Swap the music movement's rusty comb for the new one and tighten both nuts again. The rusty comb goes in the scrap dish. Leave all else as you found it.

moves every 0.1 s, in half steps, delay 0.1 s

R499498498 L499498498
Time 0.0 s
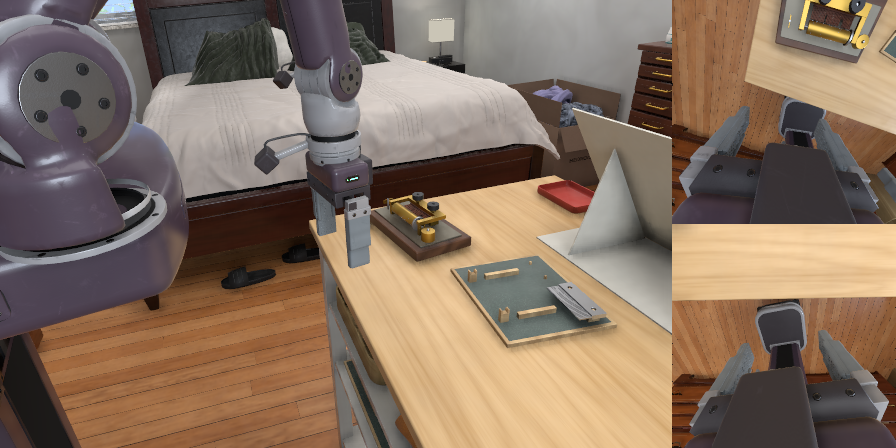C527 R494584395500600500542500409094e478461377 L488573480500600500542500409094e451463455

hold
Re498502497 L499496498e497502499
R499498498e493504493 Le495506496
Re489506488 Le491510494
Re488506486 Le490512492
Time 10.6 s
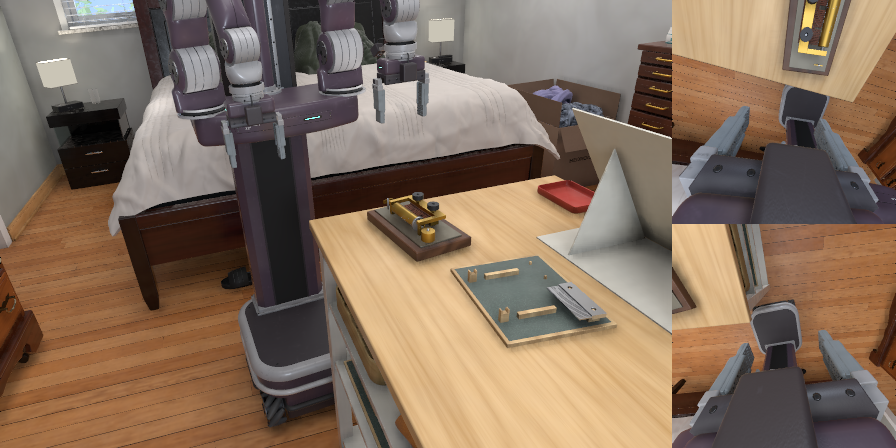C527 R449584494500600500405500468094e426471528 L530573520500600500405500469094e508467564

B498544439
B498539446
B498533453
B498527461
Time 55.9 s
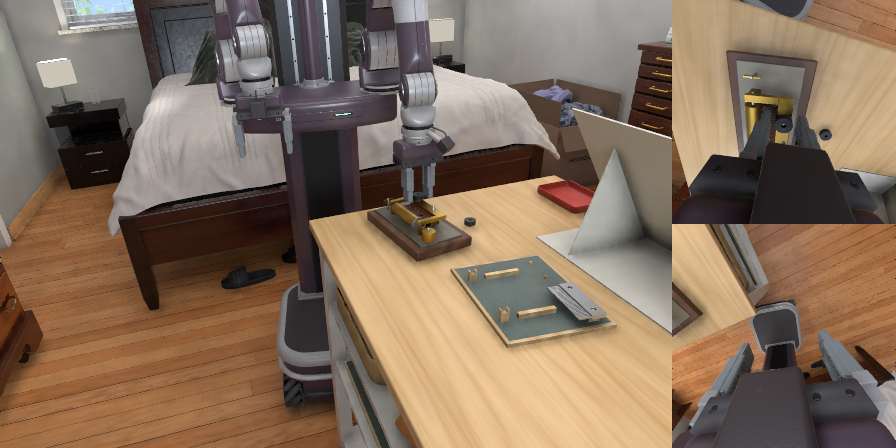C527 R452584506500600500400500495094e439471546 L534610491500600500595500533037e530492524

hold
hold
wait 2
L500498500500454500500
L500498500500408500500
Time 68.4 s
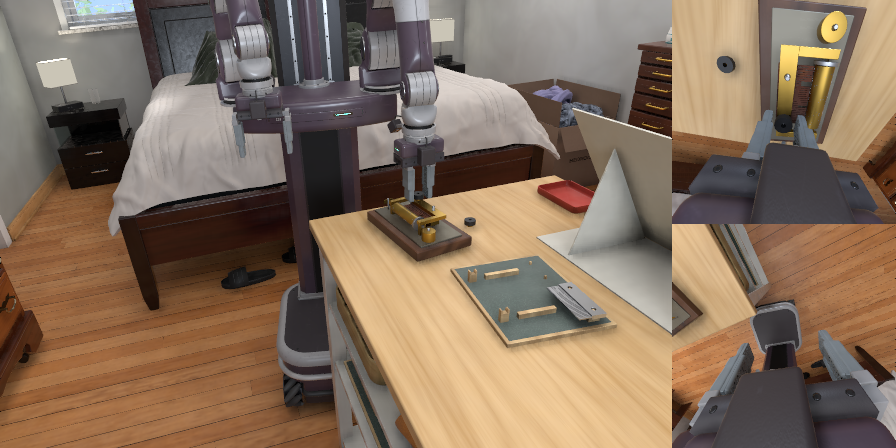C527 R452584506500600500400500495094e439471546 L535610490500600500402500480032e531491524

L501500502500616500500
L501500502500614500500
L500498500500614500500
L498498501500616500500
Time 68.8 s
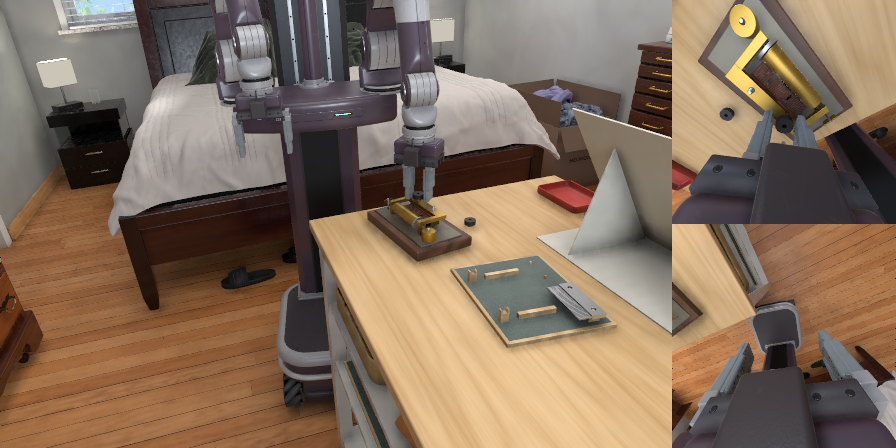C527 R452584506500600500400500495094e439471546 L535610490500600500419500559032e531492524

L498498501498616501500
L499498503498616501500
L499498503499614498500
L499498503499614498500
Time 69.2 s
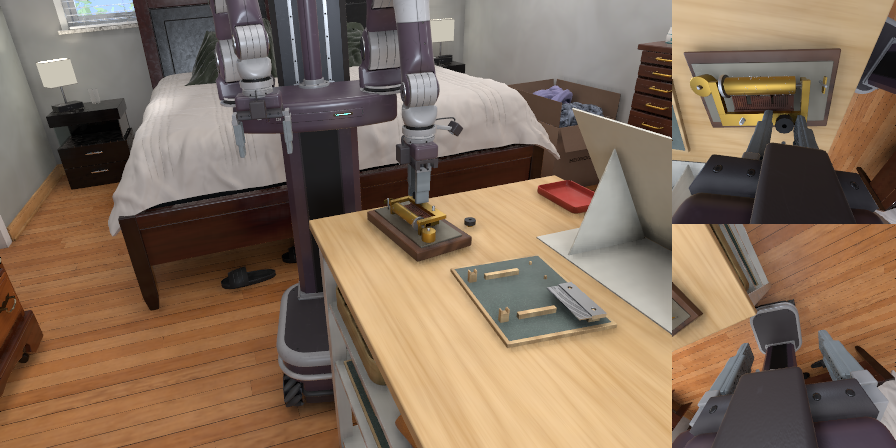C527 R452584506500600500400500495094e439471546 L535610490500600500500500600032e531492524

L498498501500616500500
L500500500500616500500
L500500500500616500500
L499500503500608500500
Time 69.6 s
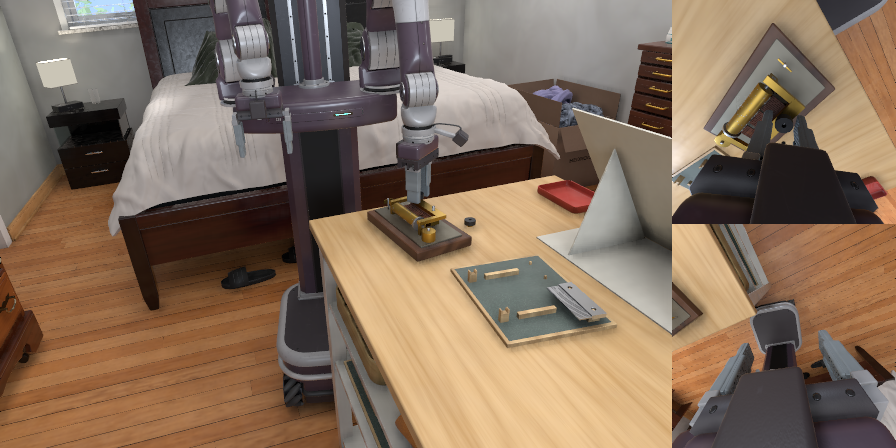C527 R452584506500600500400500495094e439471546 L535610490500600500574500567032e530492524

L499498503498570501500
hold
hold
L499498503500500500480
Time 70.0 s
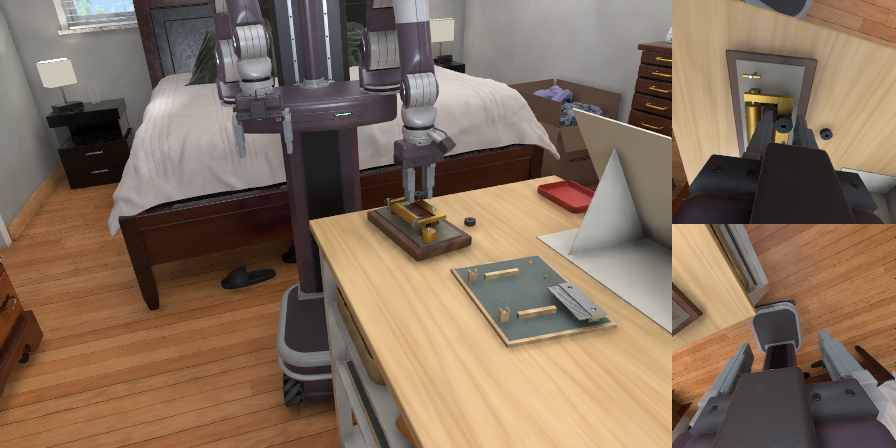C527 R452584506500600500400500495094e439471546 L535610490500600500595500532032e531492524

hold
hold
hold
L499498503500492500500
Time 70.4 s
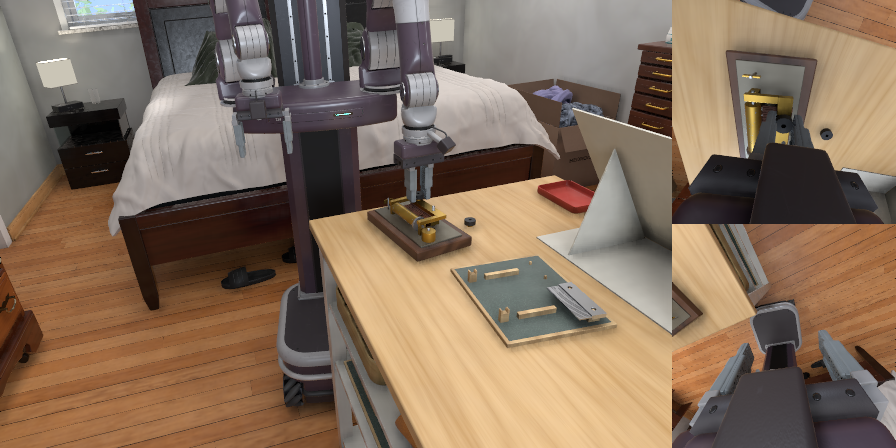C527 R452584506500600500400500495094e439471546 L535610490500600500595500531023e531492524

L499498503500452500500
L499498503500410500500
L499498503500390500500
L499498503500386500500
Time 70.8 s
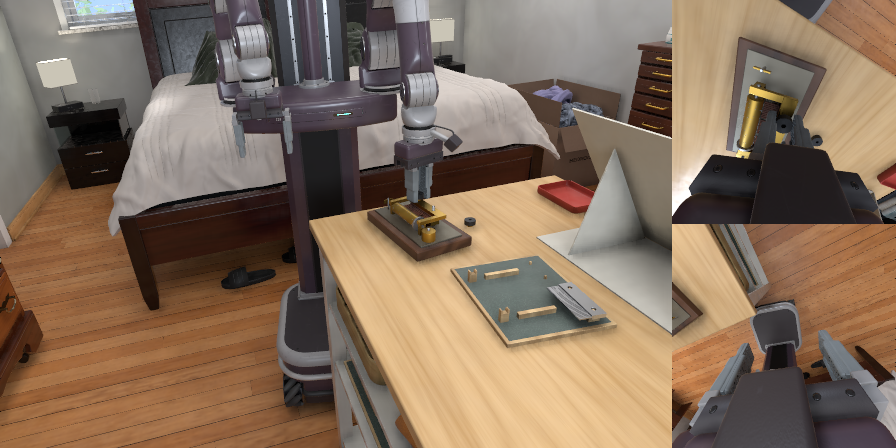C527 R452584506500600500400500495094e439471546 L535610490500600500580500560023e531492524

L499498503500384500500
L499498503500384500500
L498498501500384500500
L498498501500384500500
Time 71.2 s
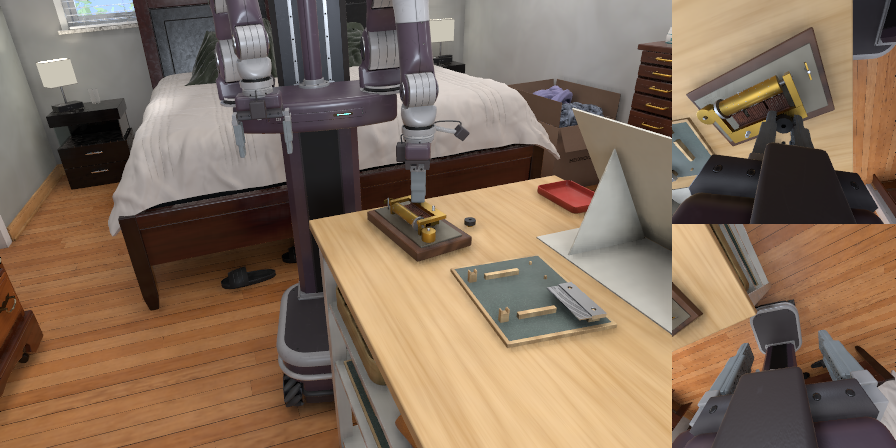C527 R452584506500600500400500495094e439471546 L535610490500600500510500600023e531492524

L500498500500384500500
L500498500500384500500
L500498500500384500500
L500498500500384500500
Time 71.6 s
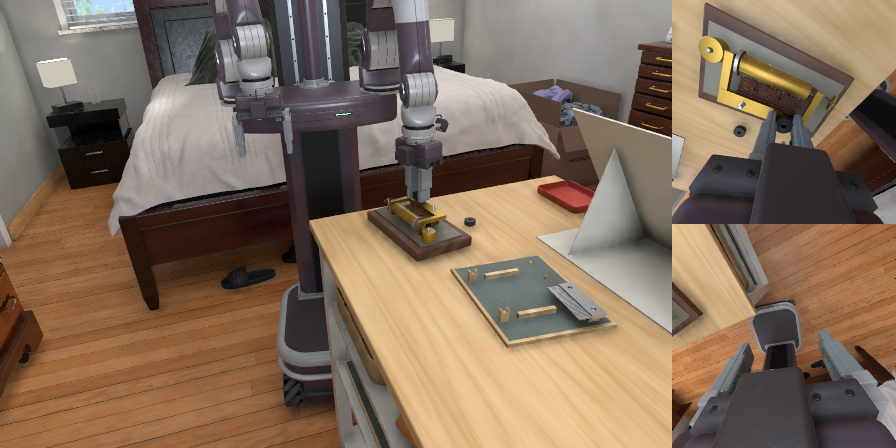C527 R452584506500600500400500495094e439471546 L535610491500600500433500574023e530492524

L500498500500386500500
L500498500500386500500
L500498500498384501500
L500498500498384501500
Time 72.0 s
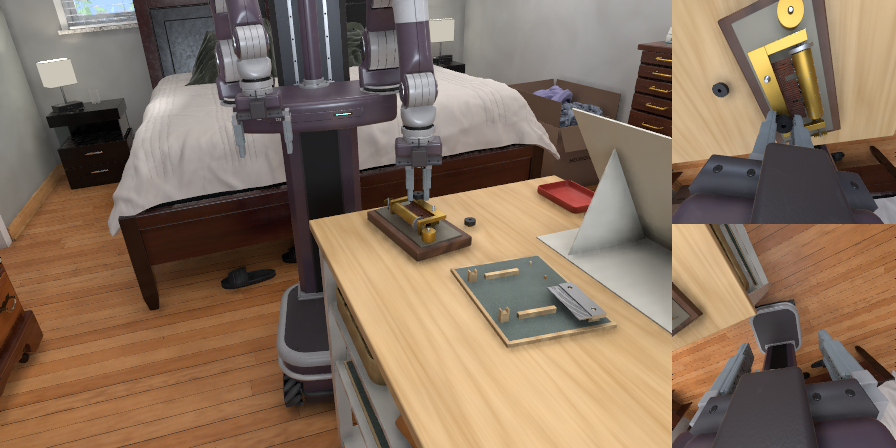C527 R452584506500600500400500495094e439471546 L535610491500600500400500500023e530492524

L500498500500384500500
L500498500500384500500
L500498500497384499500
L500498500499384498500
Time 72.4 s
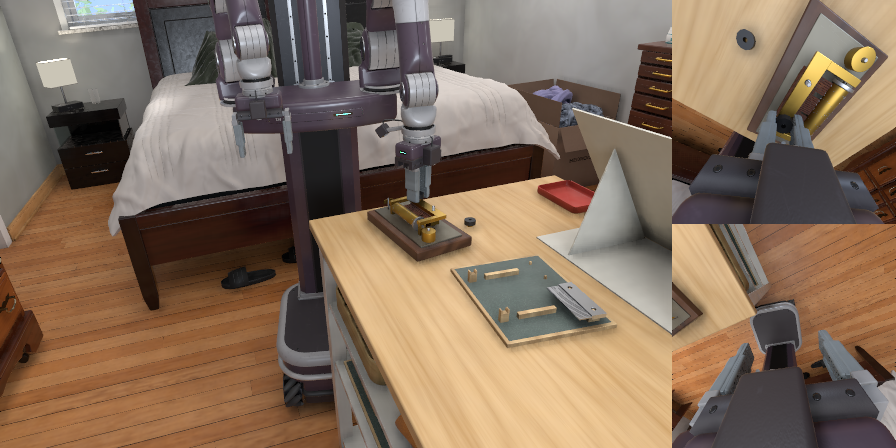C527 R452584506500600500400500495094e439471546 L534610491500600501441500419023e531492524

L500498500500384500500
L500498500500384500500
L500498500499386498500
L501498502499386498500
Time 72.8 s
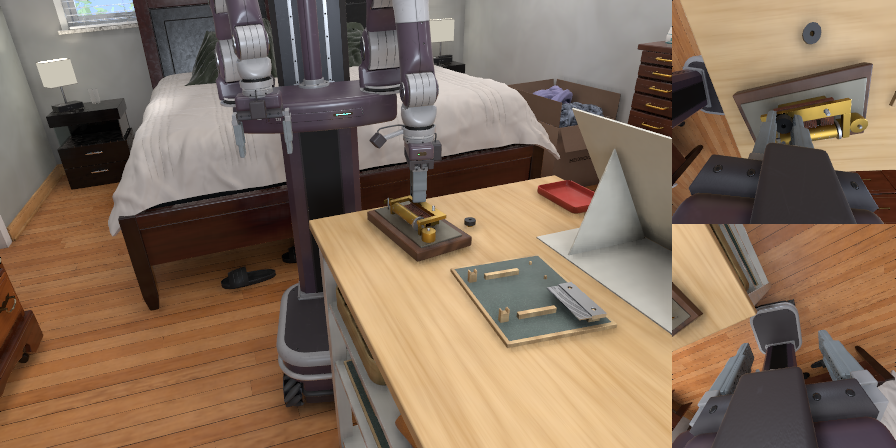C527 R452584506500600500400500495094e439471546 L534610490500600501510501401023e531492524

L500498500500384500500
L500498500500384500500
L500498500499384498500
L500498500499392498515
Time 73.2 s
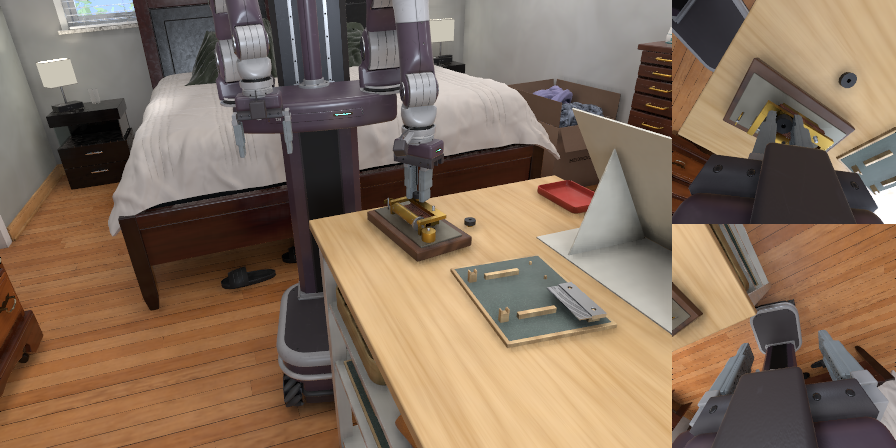C527 R452584506500600500400500495094e439471546 L534610490500600501586500449023e531492524

L501498502499430498509
hold
L499498503500496500500
hold
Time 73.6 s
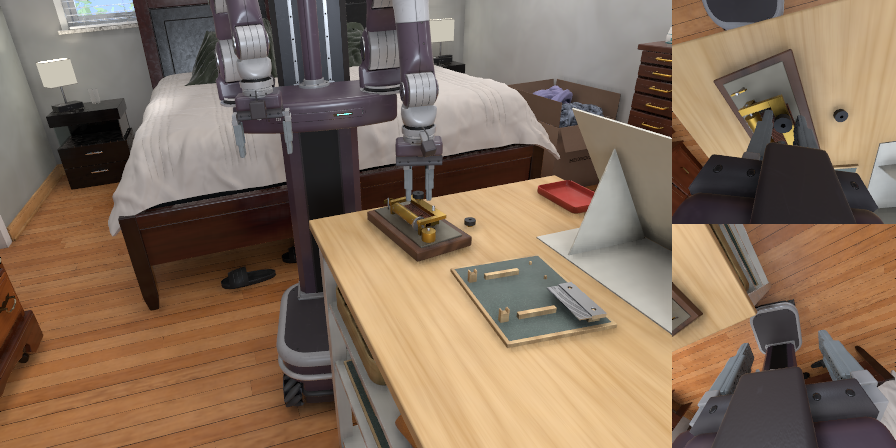C527 R452584506500600500400500495094e439471546 L535610490500600500599500488032e531492524

hold
hold
L499498503500546500500
L499498503500592500500
L499498503500614500500
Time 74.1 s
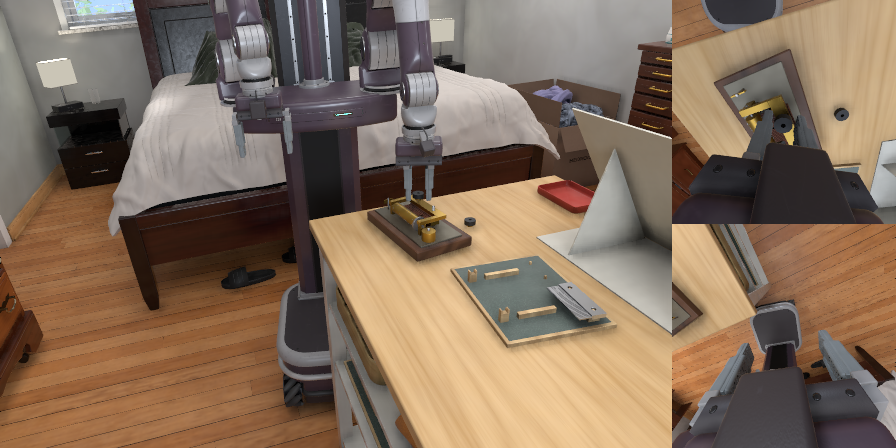C527 R452584506500600500400500495094e439471546 L535610490500600500597500477032e531492524

L498498501500616500500
L498498501500616500500
L500498500500616500500
L501498502500616500500
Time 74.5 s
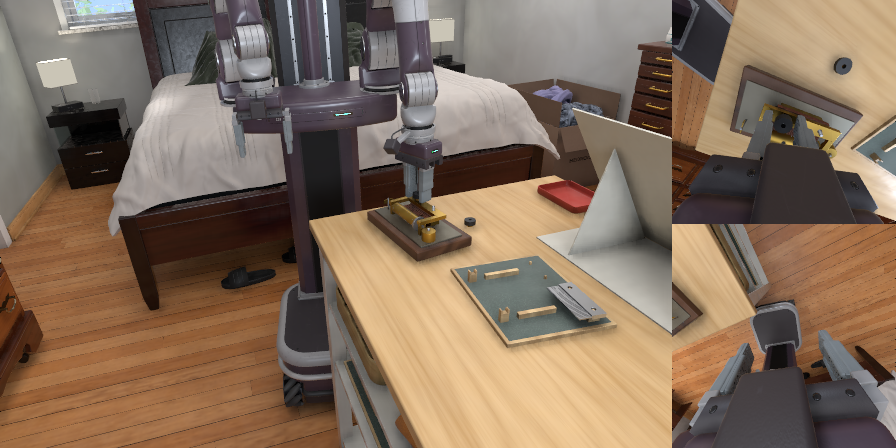C527 R452584506500600500400500495094e439471546 L534610490500600500549500413032e530492524

L501498502500616500500
L501500502501614502500
L501500502501614502500
L499498503500616500500
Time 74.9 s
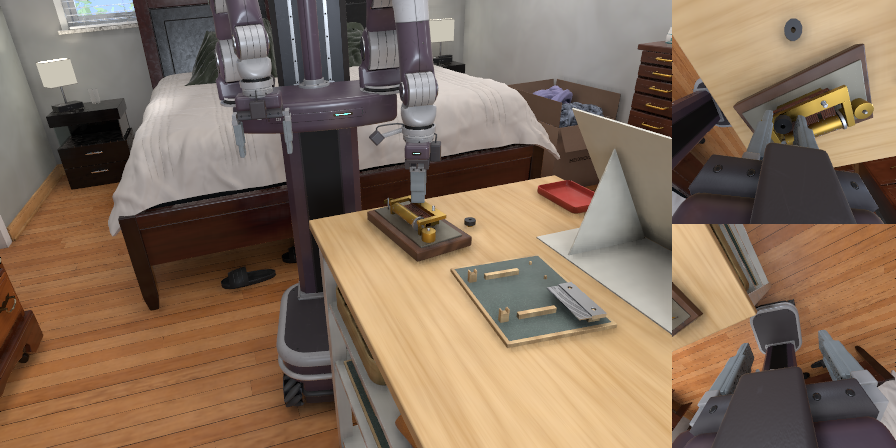C527 R452584506500600500400500495094e439471546 L535610490500600500468500405032e531492524

L499498503500616500500
L498498501500616500500
L498498501500616500500
L498498501500614500500
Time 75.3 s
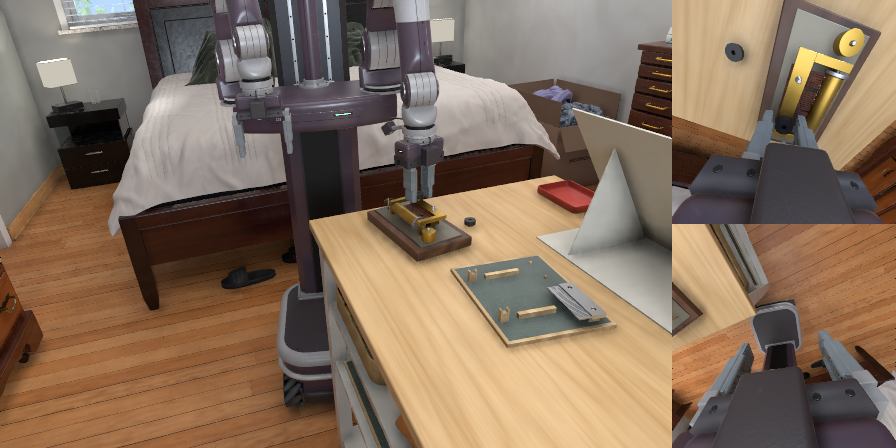C527 R452584506500600500400500495094e439471546 L535610490500600500408500460032e531492524

L498500501500614500500
L500500500500616500500
L499498503500616500500
L499498503500616500500
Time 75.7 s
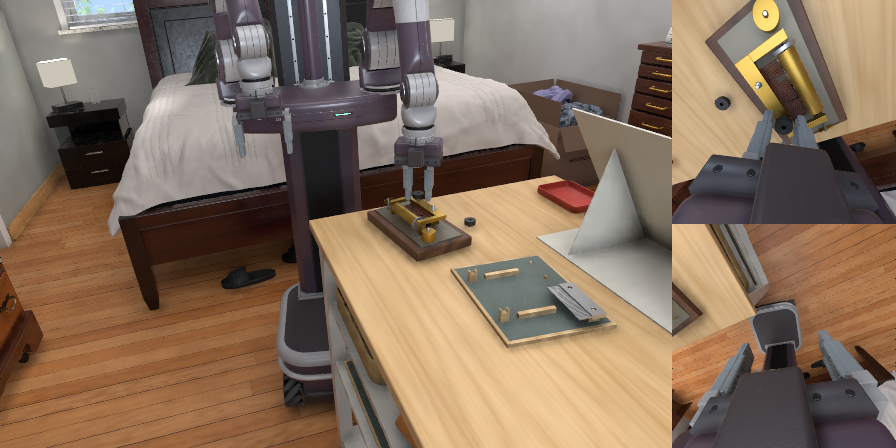C527 R452584506500600500400500495094e439471546 L535610490500600500409500541032e531492524

L499498503500616500500
L500498500500616500500
L500498500500616500500
L499498503500614500500
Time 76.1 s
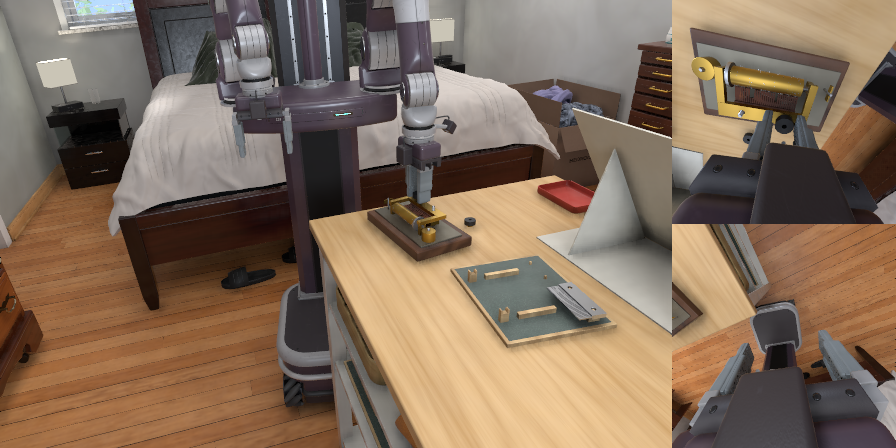C527 R452584506500600500400500495094e439471546 L535610490500600500480500598032e531492524

L499498503498614501500
L499498503498616501500
L499498503500616500500
L499498503499616498500
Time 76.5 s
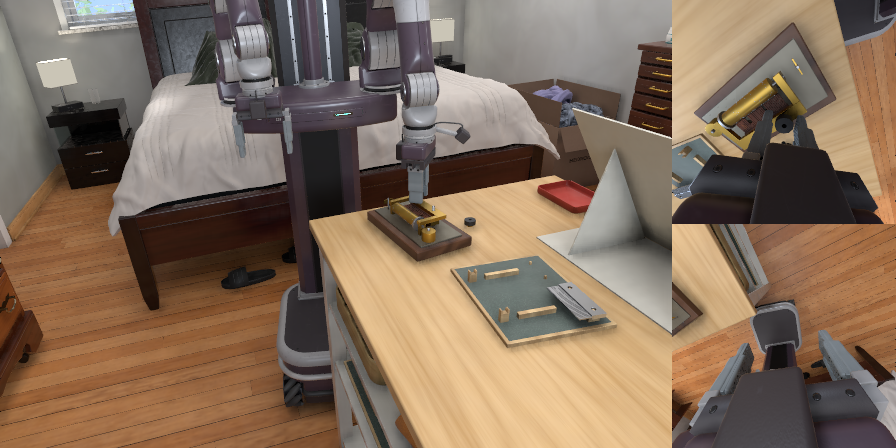C527 R452584506500600500400500495094e439471546 L535610490500600500550500587032e531492524

L500498500500608500500
L501498502500568500500
L501498502500526500500
L499498503
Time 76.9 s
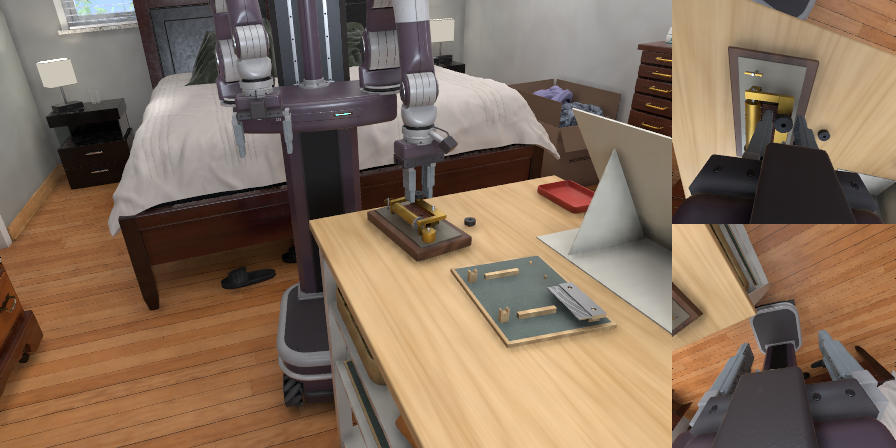C527 R452584506500600500400500495094e439471546 L535610490500600500594500534032e531492524

L498498501498500501480
hold
hold
hold
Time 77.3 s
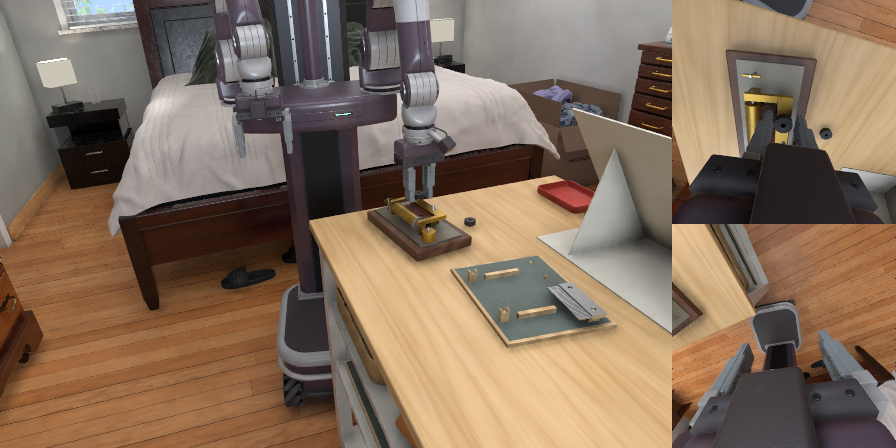C527 R452584506500600500400500495094e439471546 L535610490500600500595500532032e531492524

hold
hold
hold
hold
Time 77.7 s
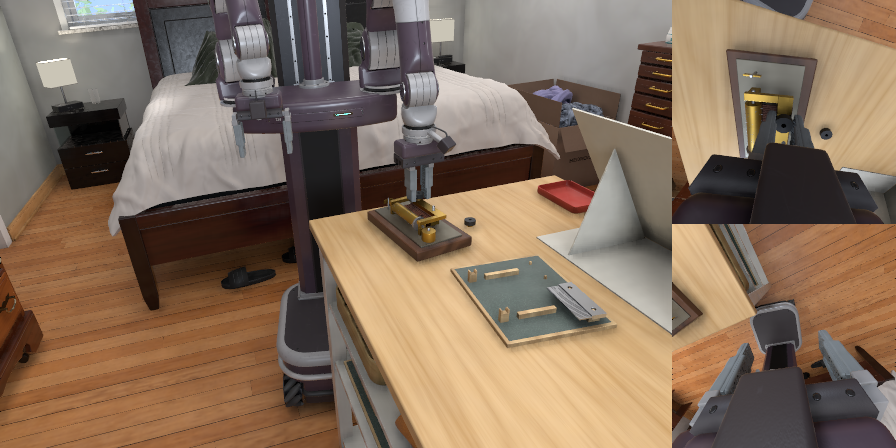C527 R452584506500600500400500495094e439471546 L535610490500600500595500532024e531492524

L499498503500492500500
L499498503500454500500
L499498503500412500500
L498498501500388500500
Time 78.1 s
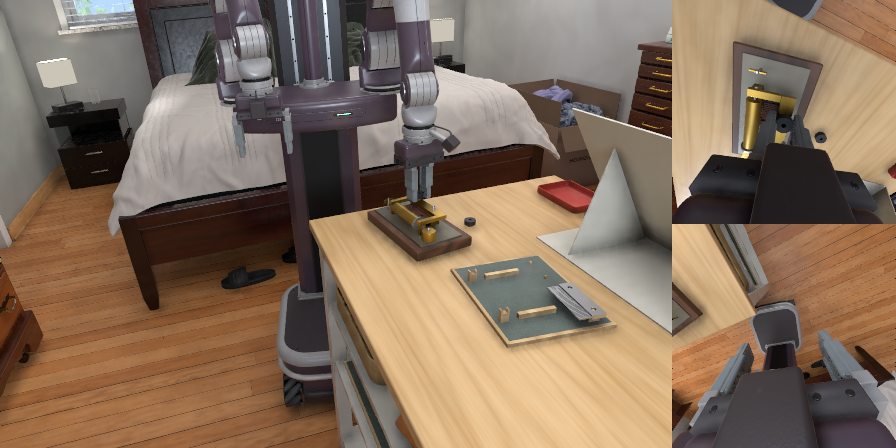C527 R452584506500600500400500495094e439471546 L535610490500600500586500551024e531492524

L498498501500384500500
L498498501500384500500
L498498501500386500500
L498498501500386500500
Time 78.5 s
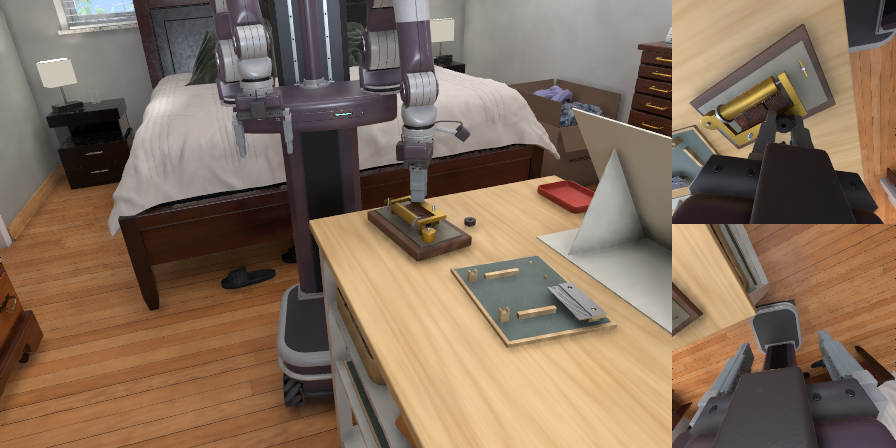C527 R452584506500600500400500495094e439471546 L535610490500600500520500598024e531492524

L499498498500384500500
L499498498500384500500
L499498498500384500500
L499498498500384500500
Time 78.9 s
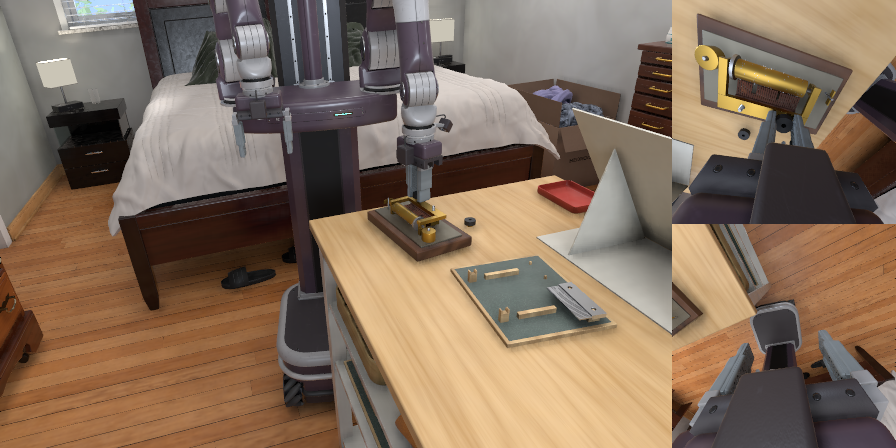C527 R452584506500600500400500495094e439471546 L535610491500600500441500581024e531492524

L497498499500384500500
L499498498500386500500
L499496498498384501500
L499496498498384501500
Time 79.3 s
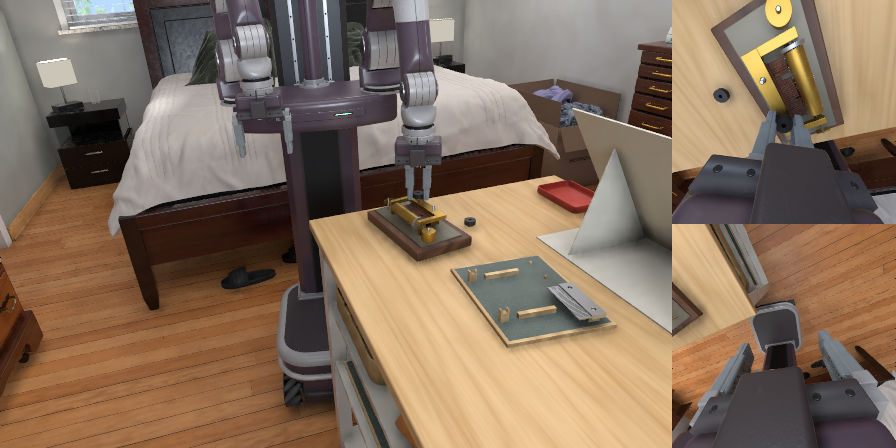C527 R452584506500600500400500495094e439471546 L535610491500600501401500510024e530492524

L501498497500384500500
L501496497499384498500
L501496497497384499500
L501496497497384499500
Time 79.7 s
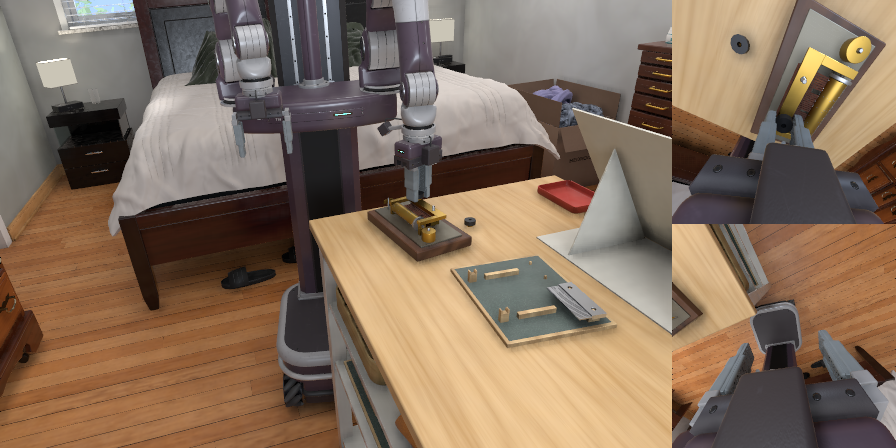C527 R452584506500600500400500495094e439471546 L534610491500600501433500426024e531492524

L502496499499386498500
L502496499499384498500
L502496499499384498500
L502496499499384498500
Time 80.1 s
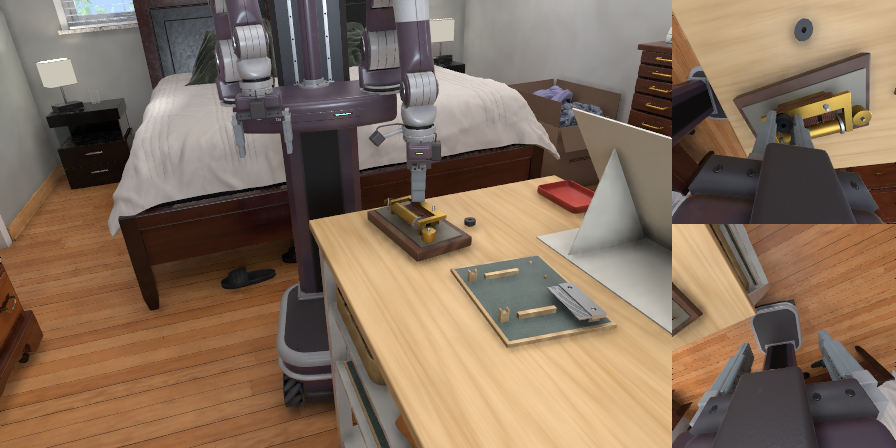C527 R452584506500600500400500495094e439471546 L534610491500600500500500400024e531492524

L503496501499386498500
L501496502500386500500
L501496502500384500500
L501496502500384500500
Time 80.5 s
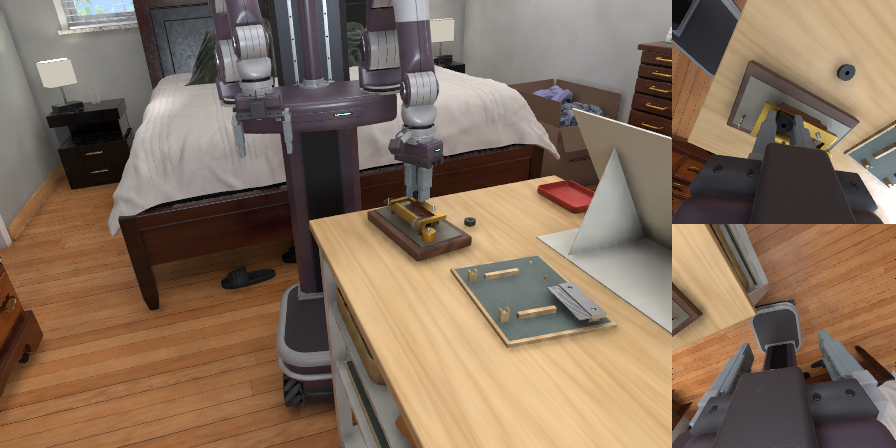C527 R452584506500600500400500495094e439471546 L534610490499600500580500440024e531491524

L501496502502392499515
L501496502502430499508
hold
hold
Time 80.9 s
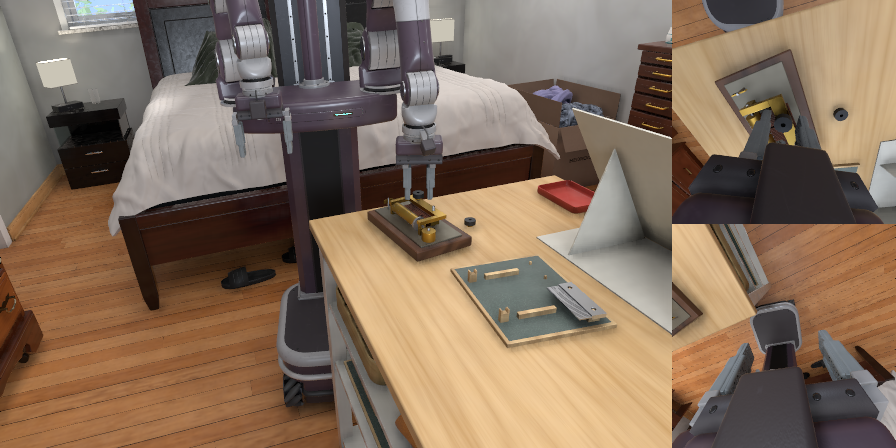C527 R452584506500600500400500495094e439471546 L535609490500600500599500488032e531491524

hold
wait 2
L498498501500542500500
L498498501500586500500
L498498501498606501500
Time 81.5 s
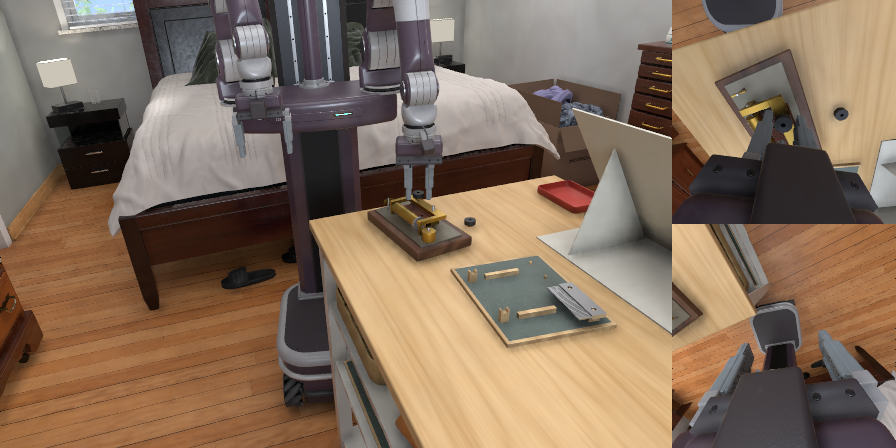C527 R452584506500600500400500495094e439471546 L535609490500600500597500478032e531491524

L501498502498608501500
L501498502500608500500
L501498502500608500500
L498500501500606500500
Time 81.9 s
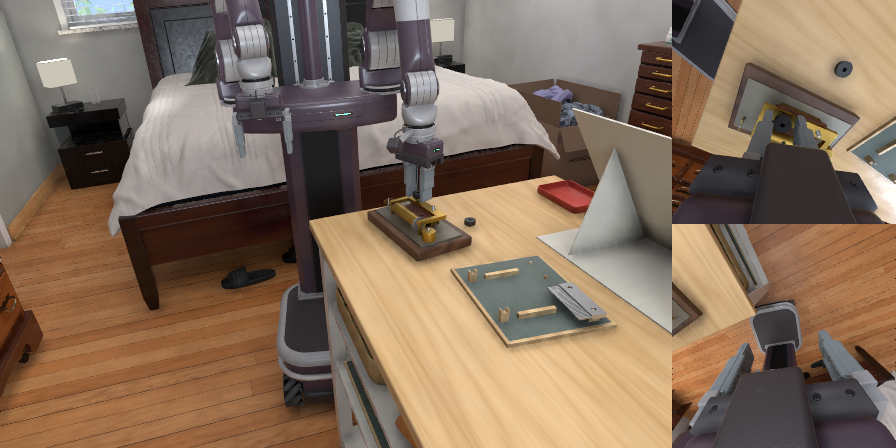C527 R452584506500600500400500495094e439471546 L535609490500600500554500416032e531491524

L499500503500608500500
L499498503500608500500
L499498503500608500500
L498498501500608500500
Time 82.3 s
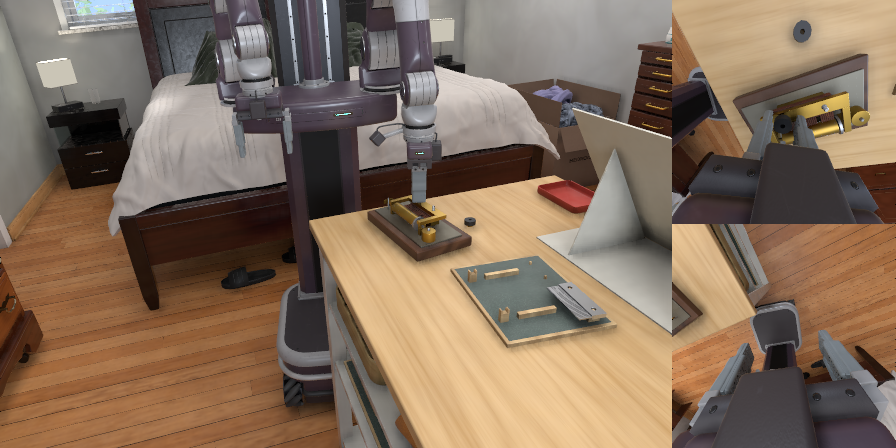C527 R452584506500600500400500495094e439471546 L535610490500600500480500402032e531491524

L498498501500608500500
L500498500500606500500
L501498502500606500500
L499498503500608500500
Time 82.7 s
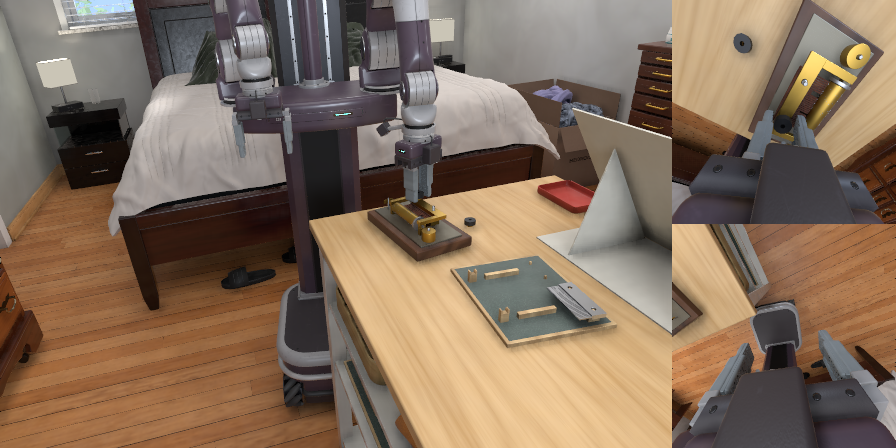C527 R452584506500600500400500495094e439471546 L535610490500600500417500444032e530491524

L499498503500608500500
L498498501500608500500
L498498501500608500500
L498498501500608500500
